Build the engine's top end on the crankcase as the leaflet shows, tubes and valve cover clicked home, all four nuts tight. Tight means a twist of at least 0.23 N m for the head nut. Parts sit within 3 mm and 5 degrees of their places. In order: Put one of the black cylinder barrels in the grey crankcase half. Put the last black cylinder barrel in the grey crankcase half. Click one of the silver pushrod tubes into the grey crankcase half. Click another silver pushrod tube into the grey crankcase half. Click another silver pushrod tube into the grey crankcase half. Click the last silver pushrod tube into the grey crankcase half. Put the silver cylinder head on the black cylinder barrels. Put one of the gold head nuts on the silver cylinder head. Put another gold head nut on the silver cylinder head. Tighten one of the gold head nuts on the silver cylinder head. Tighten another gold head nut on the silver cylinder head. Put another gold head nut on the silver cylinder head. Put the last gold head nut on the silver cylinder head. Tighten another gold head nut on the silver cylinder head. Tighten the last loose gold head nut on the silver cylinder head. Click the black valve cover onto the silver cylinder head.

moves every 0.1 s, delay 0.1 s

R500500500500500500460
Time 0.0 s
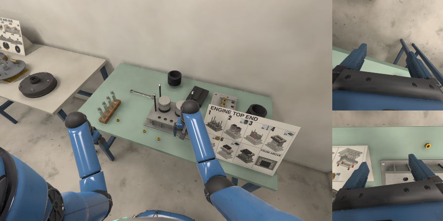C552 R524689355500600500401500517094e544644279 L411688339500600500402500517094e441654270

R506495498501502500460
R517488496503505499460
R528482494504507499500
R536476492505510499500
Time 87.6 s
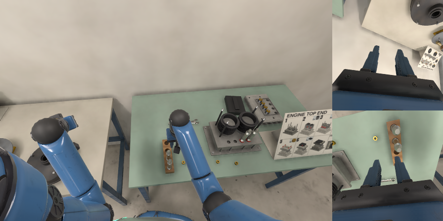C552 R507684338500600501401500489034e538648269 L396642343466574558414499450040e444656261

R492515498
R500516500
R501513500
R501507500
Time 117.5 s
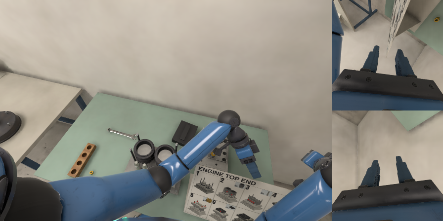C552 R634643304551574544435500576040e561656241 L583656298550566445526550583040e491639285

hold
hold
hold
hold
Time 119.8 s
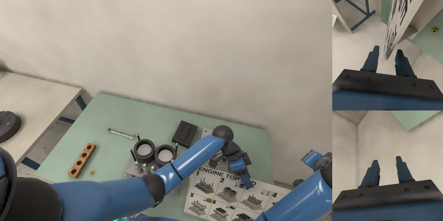C552 R634643304551574544435500576040e561656241 L581670292551567446525549584040e487643280

hold
hold
hold
hold
hold
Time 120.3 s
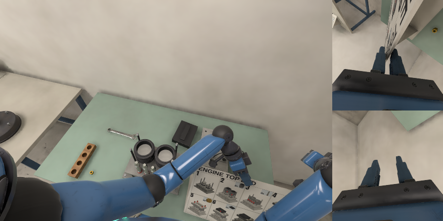C552 R634643304551574544435500576040e561656241 L581670292551567446525549584009e487643280

hold
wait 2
L500494499
L502488498
L507489493
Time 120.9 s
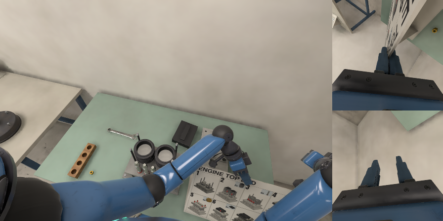C552 R634643304551574544435500576040e561656241 L581669292551567446525549584007e487643280

L512493487
L514497484
L514500485499500499500
L509503490
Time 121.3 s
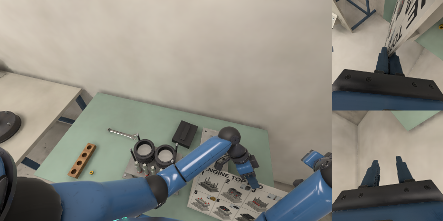C552 R634643304551574544435500576040e561656241 L587667287551567446525549584007e490642278

L504506495
L500508499
L499508500
L500505500
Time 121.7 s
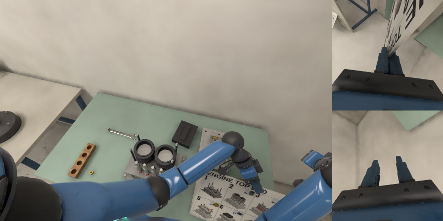C552 R634643304551574544435500576040e561656241 L589669285551566445525549583007e490642278

hold
hold
hold
L500502500501500501533
hold
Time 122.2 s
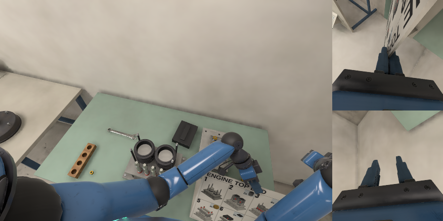C552 R634643304551574544435500576040e561656241 L589670285551566445525549583007e490642278

hold
hold
hold
hold
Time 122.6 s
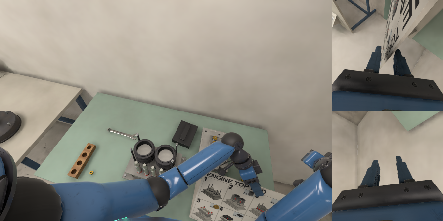C552 R634644304551574544435500576040e561656241 L589671285551567446525549584040e490642278

hold
hold
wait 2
R495505506494493498500 L501489505
R488512513488486495500 L503480512
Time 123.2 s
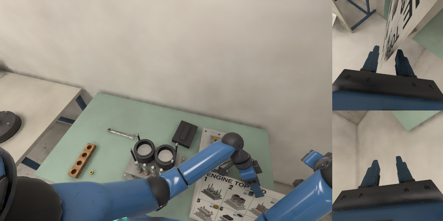C552 R633644305550575543432504573040e561656242 L589669286551567446525549584040e491642278

R483517519483479493500 L502479519501498500500
R479520523480474492500 L497484523503496500500
R476521526479472492500 L490493530507492500500
R476521526479471493500 L483503535510487500500
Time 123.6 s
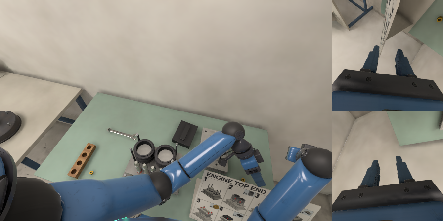C552 R624653314544581538413530539040e560656244 L587662296555570453519544588040e491641281

R476521525479469494500 L480507537511485499500
R476521524480469494500 L480507538512485499500
R476521524481468494500 L480507539512485499500
R477520524482468495500 L480507539511486499500
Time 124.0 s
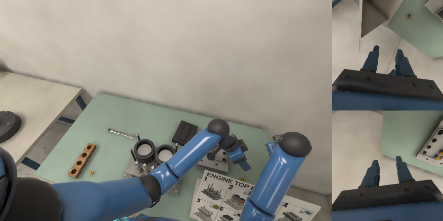C552 R616661324537587531410542491040e561655248 L580665311563574476501530595040e484645280

R476521524483468496500 L480507540511486499500
R476522525484467497500 L480506540511485498500
R477522525484466498500 L480506539511485498500
R477521524485466498500 L481506537511485498500
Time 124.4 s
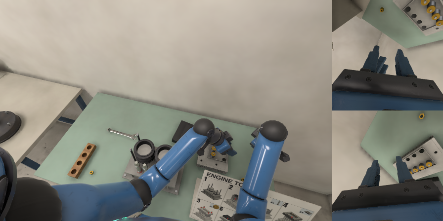C552 R604672336528593523435536433040e562653256 L570668331567574506477512597040e474649277

R476521524486466498500 L485506531512485498500
R476520524487465499500 L488509524511486498500
R476520525488465500500 L489521520507491498500
R477520525489465501500 L490533518
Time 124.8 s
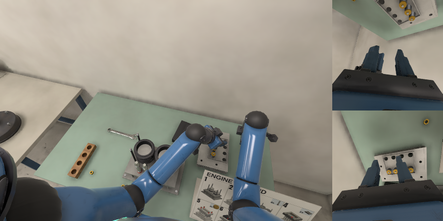C552 R594681348519597515480519404040e562651266 L564674342566570529460499591040e469652273

R476520525489464502500 L493533512
R476520525490464502500 L497525504
R476520524492464503500 L499514500
R477520523492464503500
